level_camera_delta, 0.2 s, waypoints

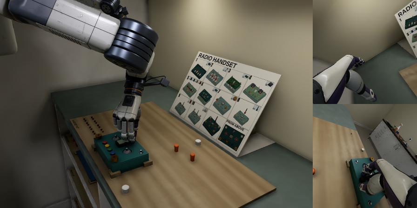R -81 440 754, 0 100 0, -28 0 -96, 21, tips 15 28 125, 24 65 126, 7 64 125, -10 40 66, -21 40 59. L -108 241 1271, 0 100 0, -82 0 -57, 96, tips 15 12 123, 21 -106 124, 4 -106 125, -13 -106 122, -28 -104 102. Base. Camera 509, 0 39 92, 100 0 0

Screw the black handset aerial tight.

R500501499500508499479t500506500i500493500m500495501r500500500l500500500 L501500500500499500500t500500500i500500500r500499500 B500500500
